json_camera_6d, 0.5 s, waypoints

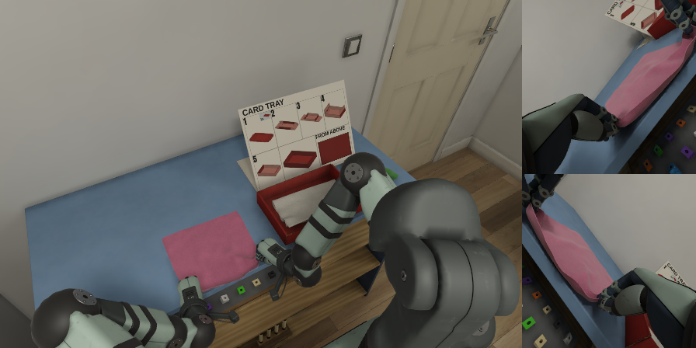R -1 241 1001, -26 43 87, -58 -79 21, 0, tips 12 35 105, 19 40 105, 4 43 106, -11 38 102. L -179 314 931, -15 38 91, 34 89 -31, 0, tips 12 -36 104, 20 -41 105, 2 -42 105, -11 -38 102. Base. Camera 911, 0 -71 -71
{"right": {"position": [-0.001, 0.241, 1.001], "rotation": [-0.771, 0.449, -0.452, -0.581, -0.786, 0.211], "gripper": 0.000, "thumb": [0.012, 0.035, 0.105], "index": [0.019, 0.040, 0.105], "middle": [0.004, 0.043, 0.106], "ring": [-0.011, 0.038, 0.102]}, "left": {"position": [-0.179, 0.314, 0.931], "rotation": [0.929, -0.264, 0.260, 0.339, 0.888, -0.311], "gripper": 0.000, "thumb": [0.012, -0.036, 0.104], "index": [0.020, -0.041, 0.105], "middle": [0.002, -0.042, 0.105], "ring": [-0.011, -0.038, 0.102]}, "base": [0.000, 0.000, 0.000]}

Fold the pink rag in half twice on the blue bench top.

{"right": {"position": [-0.013, 0.203, 0.996], "rotation": [-0.783, 0.440, -0.440, -0.594, -0.738, 0.320], "gripper": 0.000, "thumb": [0.015, 0.057, 0.095], "index": [0.016, 0.028, 0.099], "middle": [0.004, 0.036, 0.102], "ring": [-0.011, 0.039, 0.102]}, "left": {"position": [-0.198, 0.275, 0.926], "rotation": [0.928, -0.266, 0.262, 0.358, 0.835, -0.419], "gripper": 0.000, "thumb": [0.015, -0.057, 0.095], "index": [0.016, -0.030, 0.100], "middle": [0.004, -0.035, 0.102], "ring": [-0.011, -0.038, 0.102]}, "base": [0.000, 0.000, 0.000]}
